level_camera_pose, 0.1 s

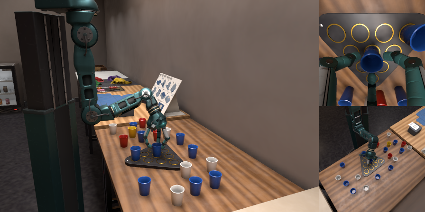R -8 494 1079, 0 100 0, -78 0 63, 54, tips 0 -35 152, 31 18 153, -31 18 152. Base. Camera 1352, 0 27 96, 100 -1 0
R498624520500600500422500563054t500500500i500500500m500500500 B500500500

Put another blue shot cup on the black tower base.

R498617521500600500422500562055
